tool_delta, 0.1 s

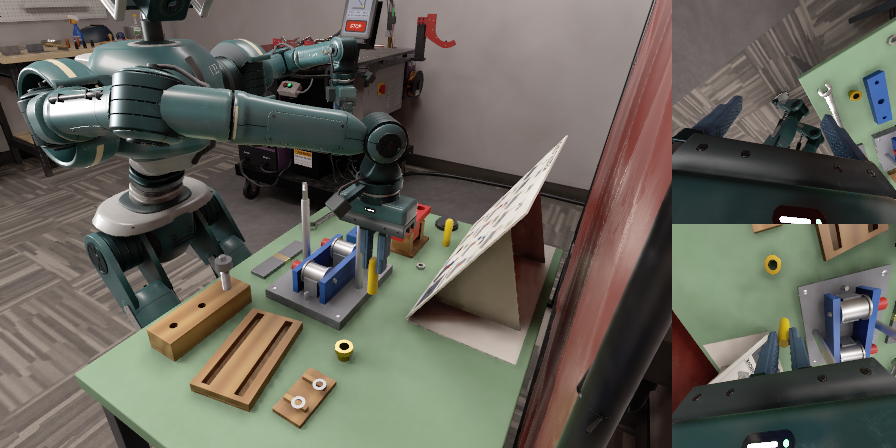R 66 387 566, 1 100 0, -84 1 54, 16. L 21 341 1176, 0 100 0, 22 0 -98, 110. Base. Camera 522, 1 49 87, 100 -1 0

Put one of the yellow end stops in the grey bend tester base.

R515525495500500500485 L500500500 B500500500
